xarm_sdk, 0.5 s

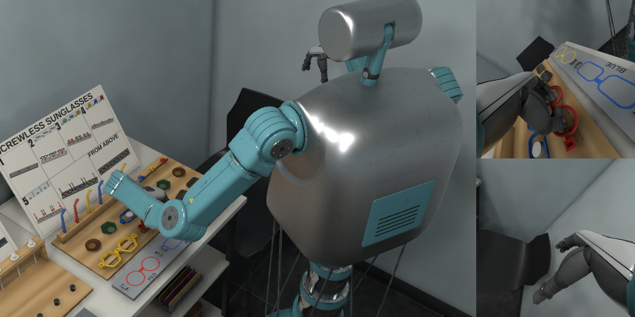R 485 -201 309, 0 0 -100, 100 0 0, 96, tips 15 -12 123, 21 106 124, 4 106 125. L 359 400 19, -6 -5 -100, -46 89 -1, 8, tips 18 -30 106, 18 -62 108, 6 -44 73. Base. Camera -757 772 1264, 66 -38 -65, -45 -89 7
right.set_servo_cartesian([485.4, -200.9, 308.6, -180.0, 0.0, 90.0])
right.set_gripper_position(850)
right.move_thumb(15.0, -11.9, 123.1)
right.move_index(21.2, 105.6, 124.3)
right.move_middle(4.0, 106.1, 125.3)
left.set_servo_cartesian([358.8, 400.0, 19.2, -179.3, -4.2, -152.4])
left.set_gripper_position(75)
left.move_thumb(17.9, -29.6, 106.0)
left.move_index(17.8, -62.4, 107.9)
left.move_middle(6.1, -43.6, 72.7)
base.move(0.0, 0.0, 0.0)

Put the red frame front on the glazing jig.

right.set_servo_cartesian([485.3, -201.1, 308.8, -180.0, 0.0, 90.0])
left.set_servo_cartesian([358.8, 400.4, 39.3, -179.2, -4.2, -152.5])
left.set_gripper_position(0)
left.move_thumb(18.1, -40.8, 101.9)
left.move_index(20.0, -50.3, 102.4)
left.move_middle(6.1, -43.6, 67.0)
